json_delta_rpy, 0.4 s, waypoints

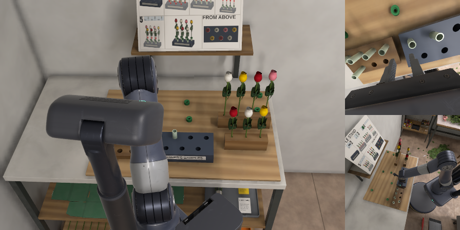R 399 -240 932, 0 0 -100, -71 -71 1, 34. Base. Camera -423 293 2014, 54 -43 -72, -66 -75 -5

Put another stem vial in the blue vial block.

{"arm": {"position": {"x": 89.5, "y": 127.5, "z": -2.9}, "rotation": {"roll": 0.2, "pitch": -0.1, "yaw": 0.0}}}
